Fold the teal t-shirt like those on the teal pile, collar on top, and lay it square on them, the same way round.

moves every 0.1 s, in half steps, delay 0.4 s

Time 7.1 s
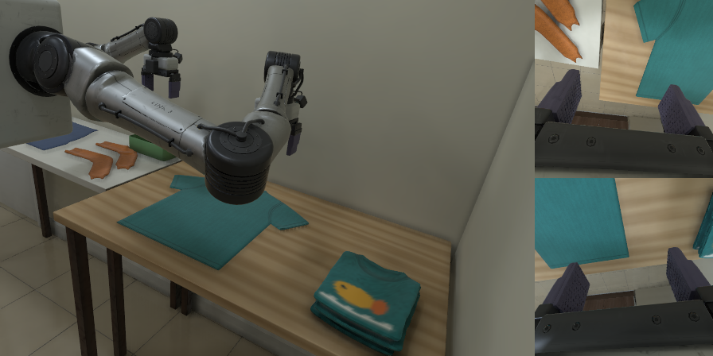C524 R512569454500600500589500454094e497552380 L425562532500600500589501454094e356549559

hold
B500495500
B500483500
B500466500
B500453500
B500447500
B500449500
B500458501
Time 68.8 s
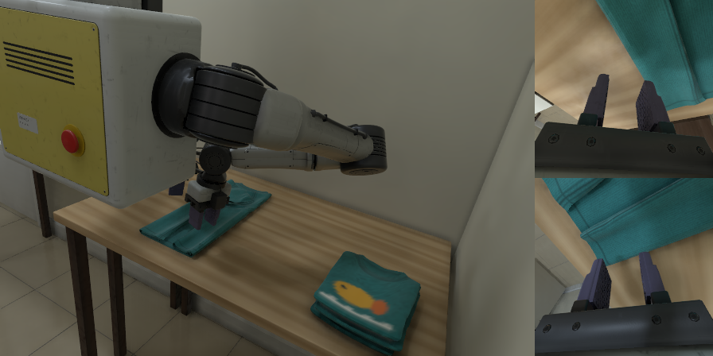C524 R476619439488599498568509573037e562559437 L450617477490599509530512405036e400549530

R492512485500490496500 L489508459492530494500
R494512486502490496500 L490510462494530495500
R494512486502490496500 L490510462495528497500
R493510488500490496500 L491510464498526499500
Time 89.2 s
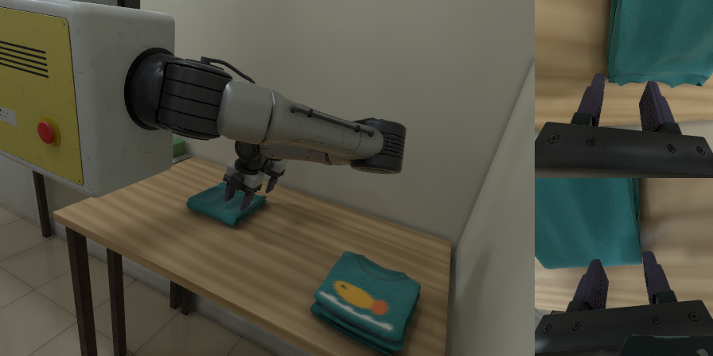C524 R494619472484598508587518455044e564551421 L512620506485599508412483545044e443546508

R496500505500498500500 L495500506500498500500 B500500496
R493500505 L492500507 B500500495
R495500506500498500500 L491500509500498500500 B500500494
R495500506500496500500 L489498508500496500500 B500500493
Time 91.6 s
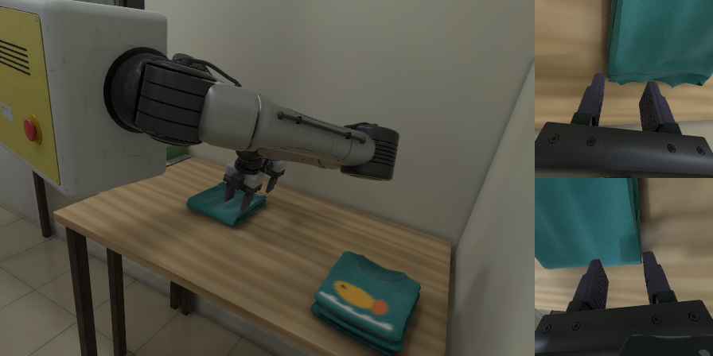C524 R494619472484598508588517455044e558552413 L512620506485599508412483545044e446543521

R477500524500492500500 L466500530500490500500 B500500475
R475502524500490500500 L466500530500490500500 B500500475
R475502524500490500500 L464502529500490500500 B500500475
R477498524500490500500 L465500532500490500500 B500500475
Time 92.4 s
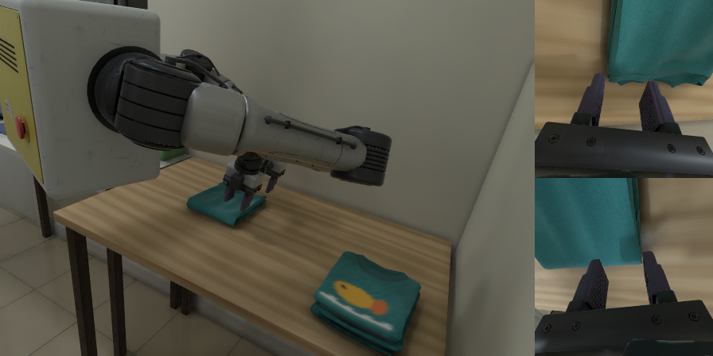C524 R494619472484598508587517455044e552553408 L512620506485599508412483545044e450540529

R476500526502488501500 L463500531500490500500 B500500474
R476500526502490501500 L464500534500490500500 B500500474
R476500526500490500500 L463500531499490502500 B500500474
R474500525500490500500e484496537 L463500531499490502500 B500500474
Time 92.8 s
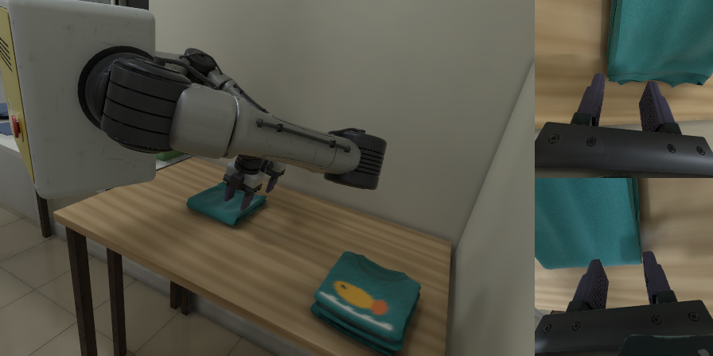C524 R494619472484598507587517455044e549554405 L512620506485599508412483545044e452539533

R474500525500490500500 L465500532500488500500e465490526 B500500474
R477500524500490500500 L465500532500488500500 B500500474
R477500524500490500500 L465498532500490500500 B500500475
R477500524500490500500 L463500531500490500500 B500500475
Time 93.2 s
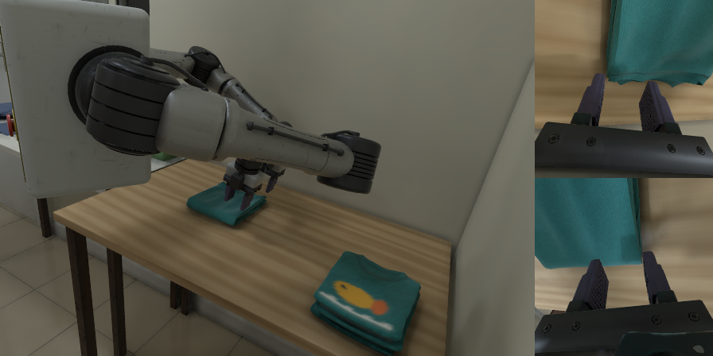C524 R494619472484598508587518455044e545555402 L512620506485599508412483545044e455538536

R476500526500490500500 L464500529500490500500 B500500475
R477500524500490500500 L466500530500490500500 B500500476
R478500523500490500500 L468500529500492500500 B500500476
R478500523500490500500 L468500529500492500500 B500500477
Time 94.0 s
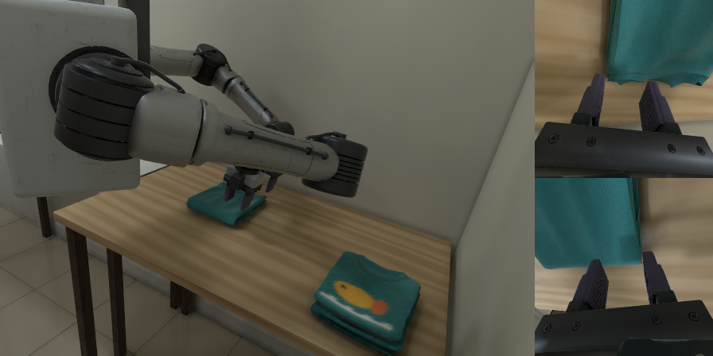C524 R494619472484598508588518455044e538555398 L512620506485599508412483545044e459536542

R481500522500492500500 L471500524499492502500 B500500480
R482500518500492500500 L473500525499492502500 B500500481
R482500518500492500500 L473500523500492500500 B500500481
R483500516500492500500 L474500521500492500500 B500500482
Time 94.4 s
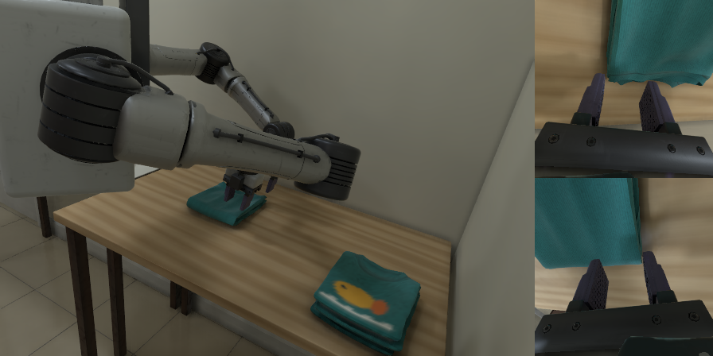C524 R494619472484598508587518455044e535556396 L512620506485599508412483545044e461535544

R483500516500494500500 L477500520500494500500 B500500483
R486500515500494500500e490494520 L479500521500494500500 B500500484
R486500515500494500500 L480500519500494500500 B500500485
R489500514500494500500 L480500519500494500500 B500500486
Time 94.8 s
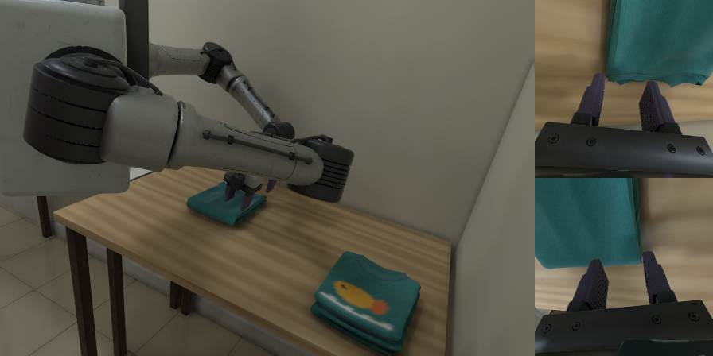C524 R494619472484598508588518455044e531556395 L512620506485599507412483545044e463535546

R489502514500494500500 L481502515500496500500 B500500486
R488500512 L482500514500496500500 B500500487
R490500511500496500500 L485500513500496500500 B500500489
R491500509500496500500 L487500514500496500500 B500500490
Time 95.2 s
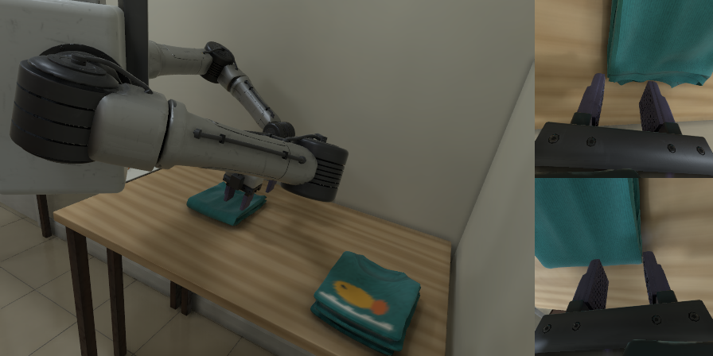C524 R494619472484598508588518455044e529556394 L512620506485599507412483545044e464534547

R490500511500496500500 L488500512502496501500 B500500491
R492500507 L489500510502496501500 B500500492
R495500506500498500500 L489500508500496500500 B500500493
R496498505500498500500 L492500507 B500500494
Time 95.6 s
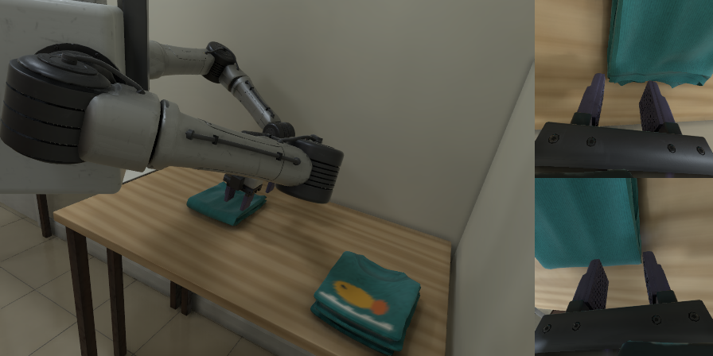C524 R494619472484598508587518455044e527556393 L512620506485599507412483545044e465534548

R495498506500498500500 L495500506 B500500495
L496500505
R498500504 L496500503500498500500 B500500498
R499500502500498500500
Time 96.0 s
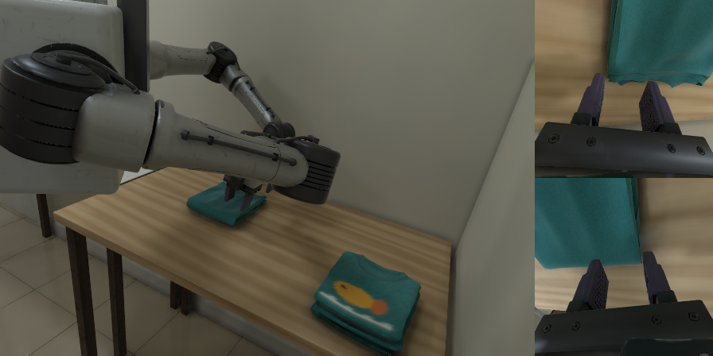C524 R494619472484598508587518455044e525556392 L512620506485599508412483545044e466534549

hold
hold
R500508500 L501506498
R503516499 L501514498
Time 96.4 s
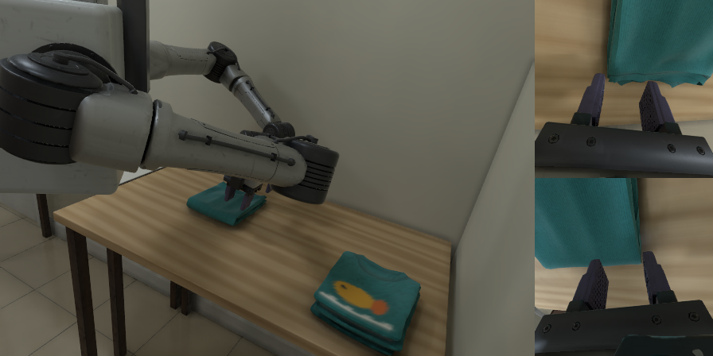C524 R494619472484598508587518454044e525556392 L512620506485599508412483545044e466534549

R501522498501500503500 L499520497501500503500
R504524497 L500524496
R504526497 L501526494
R503528499502500501500 L500526496502502501500
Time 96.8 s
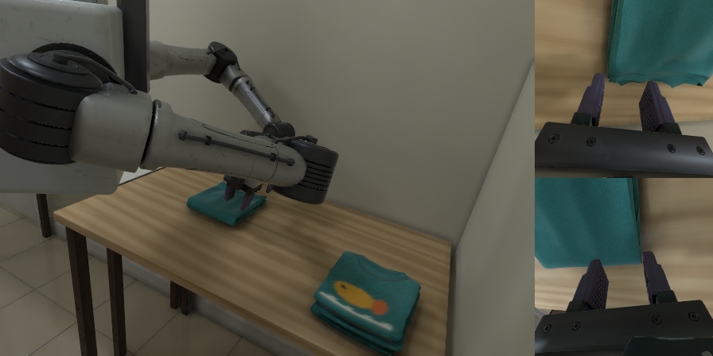C524 R494619472484598507588518455044e524557393 L512621506485599508412483545044e466534549

R502528501 L499526497
R503526499501500503500 L502524496501500503500
R503520499 L502520496
R503518499502500501500 L502516496
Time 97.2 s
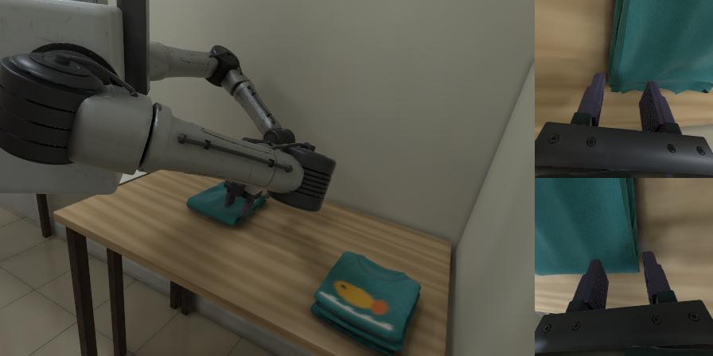C524 R495624472483598508587519455044e524560392 L513626505484598508412482545044e468537548

hold
R500504500
L500500500
hold
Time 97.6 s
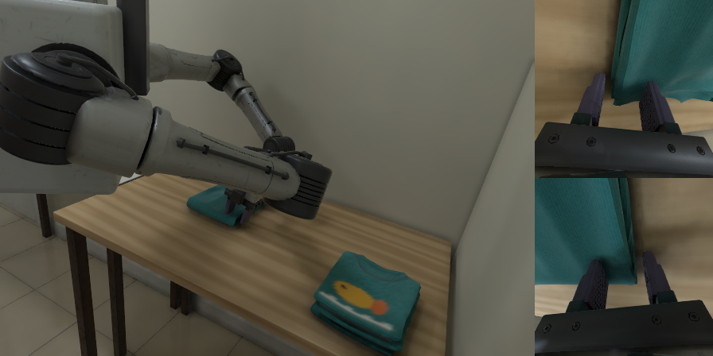C524 R495630472481598509587520455044e523563391 L513631504482598509413480545044e471540546

hold
hold
R500504500 L500504500
R500506500 L500506500
R497506501 L498508499
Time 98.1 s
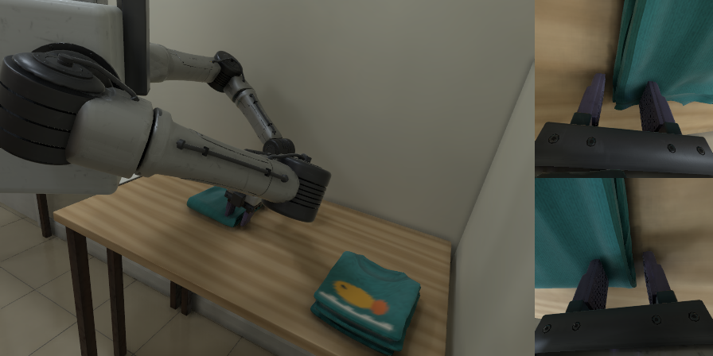C524 R495631472481598509587521456044e522564391 L513632504482598509413480545044e471540546

R497506501 L497508501
R497508501 L497508501
R500508500 L497506501
R500506500 L500506500
R498506499 L499508502
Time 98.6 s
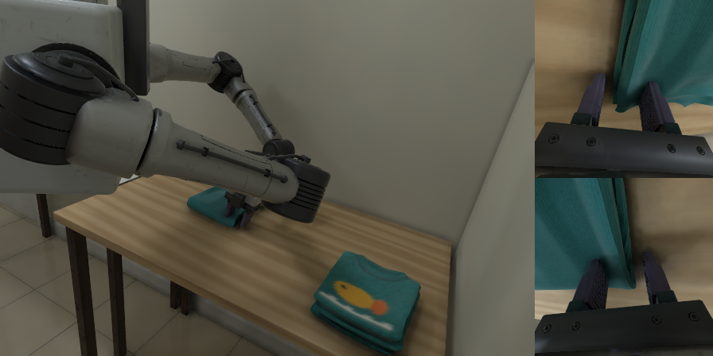C524 R495632472481598509587521456044e522565391 L513633504482598509413480545044e471541545

R497506501 L499508502
R497506501500500500495 L499508502500500500496
hold
L499506502
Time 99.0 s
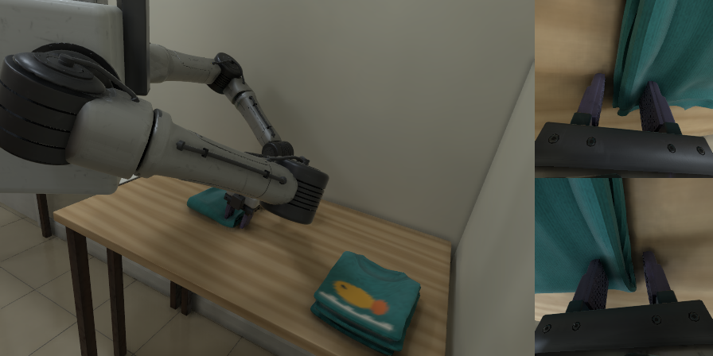C524 R495633472481598509587521456044e522566391 L512634504482598509413480545044e471542545

R497506501499500502505
L497504501
R498504499502500501514
R498504499502500501495 L497504501501500503495
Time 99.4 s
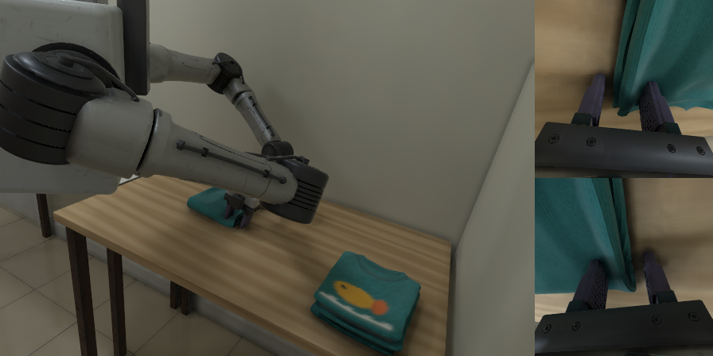C524 R495633472482598509587520456044e522566391 L512634504483598508413481545042e471542546

R496506500 L495506502
R493506501499500502490 L494504504502500501493
R493506501 L491506505
R492504503500500500484 L492504503500500500496
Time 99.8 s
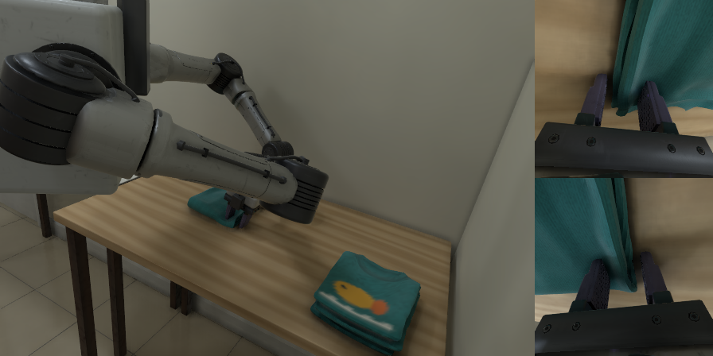C524 R495633472482598509587520455039e522566391 L512634504483598509413481545039e471542545

R492504503500500500500 L492504503
R493506501500500500493 L494504504500500500494
L492506503
R494506499500500500495 L492506503500500500495
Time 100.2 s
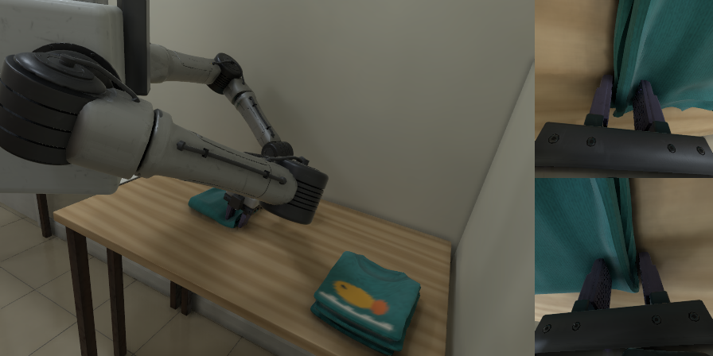C524 R495633472481598509587521455031e521566392 L512634504482598509413480545028e471542546

R491506500 L492506503
R491508500498500499494 L492506503500500500494
R491508500 L492506503
R492506498497500501495 L490506502500500500496
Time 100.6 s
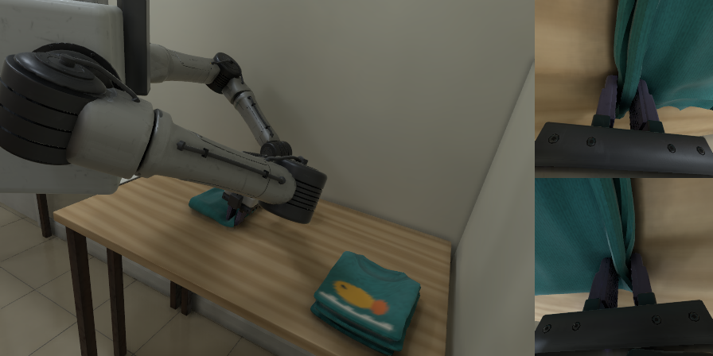C524 R494633473481598510587521455019e521566392 L511634505482598509413480545019e470542546

R490506497499500502500 L490506502
R489508499 L489506504
R489508499
R489506499 L488506503
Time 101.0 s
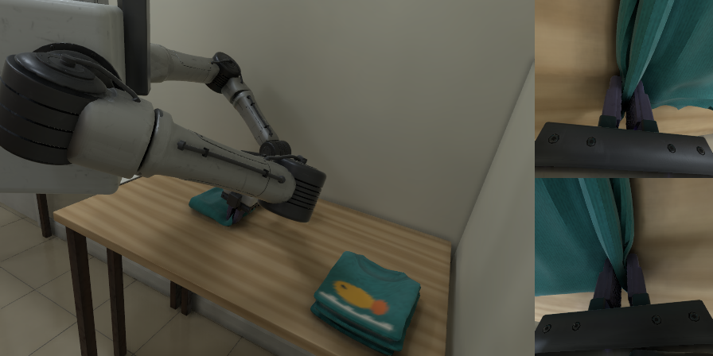C524 R493633474482598510587521455011e520566393 L510634506482598509413480545010e469542547

hold
hold
hold
hold
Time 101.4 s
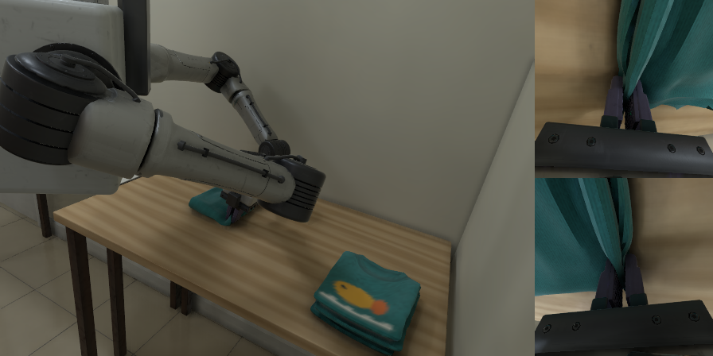C524 R492633474481598510587521455008e520566393 L509634506482598509413480545008e468541547

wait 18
R492500498498500499500 L493498501500500500500
R491492500496500498500 L492488503499500497500
R490482502497500496500 L491480505
R490474502497500496500 L492474503497500496500
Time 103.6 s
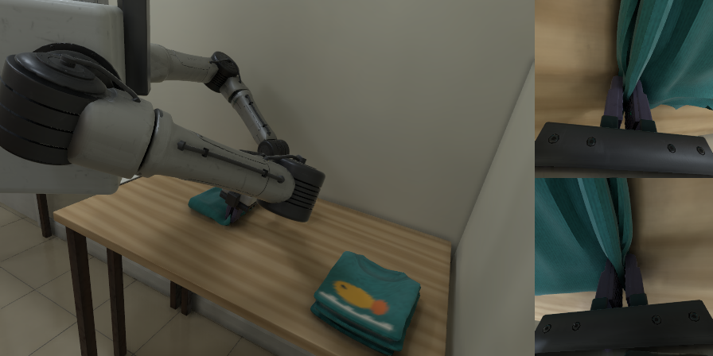C524 R492633474481598510587521455008e520566394 L509634506482598509413480545008e468541548

R495470502497500496500 L495468502498500495500
R496466503497500496500 L496466503498500495500
R494466504498500495500 L496466503498500495500
R492464503496500494500 L494466504497500496500
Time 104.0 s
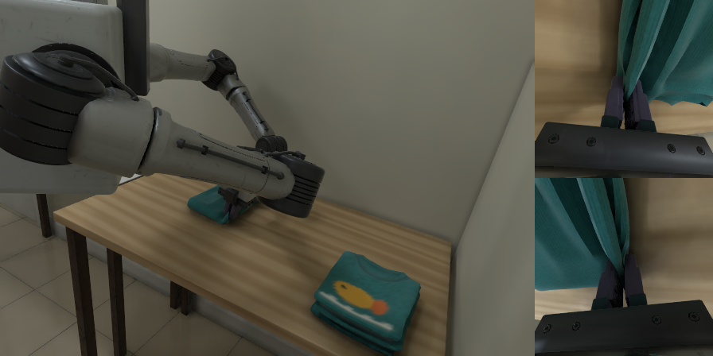C524 R490630475483598508587519455007e520565395 L507631507483598509413481545007e466540549

R495466502 L494466504497500496500
R495470502497500496500 L496470503497500496500
R495476502497500496500 L497474501498500495500
R495480502497500496500 L497480501497500496500
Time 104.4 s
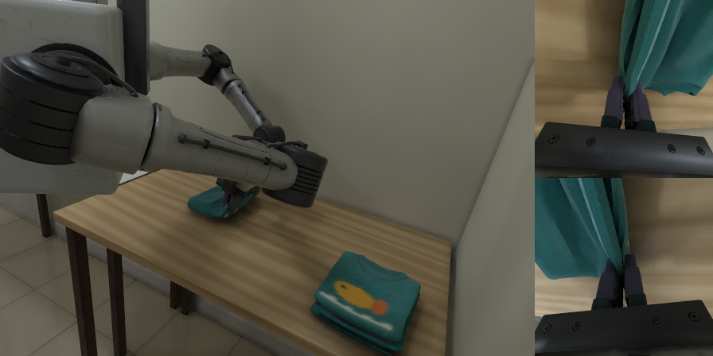C524 R489623475487599507588515455007e521560396 L507623507487599507412486545007e461537552

R497488501 L497488501
hold
R503500499 L500500500
hold
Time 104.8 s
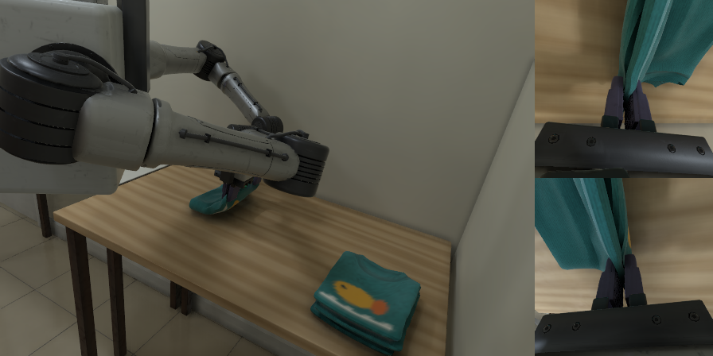C524 R488617475490599504588511455007e521556398 L506617507491599505412489546007e456534554

hold
hold
hold
hold
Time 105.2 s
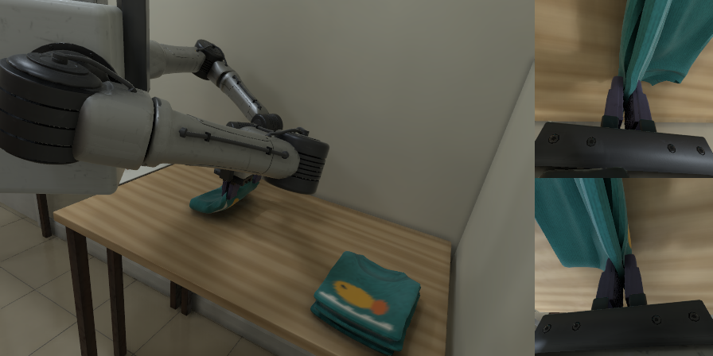C524 R488616476490599504588511455007e521555399 L505616508491599504412490546007e455534554

R498484499499500497500 L499486502499500497500
R497468501500500496500e504472506 L499470502498502495500
R496458503498500495500 L499460502497502492500
R498460504498500495500 L499458502496500494500
R497458501496500494500 L497456501496500494500
R498456499496500494500 L498454499496500494500
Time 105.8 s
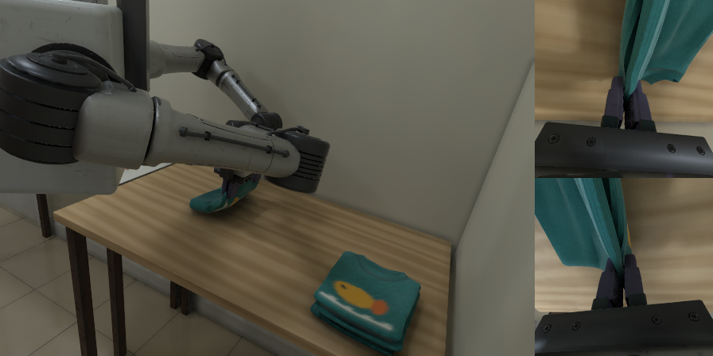C524 R488613475491600504589509455007e522555399 L505615508492600504412491546007e454534555

R498454499496500494500e500486504 L500456500497500492500e477480507
R501456498495500493500e500464509 L500456500497500492500
R498458499495500491500 L500456500497500492500
R501458498495500491500 L500458500495500491500
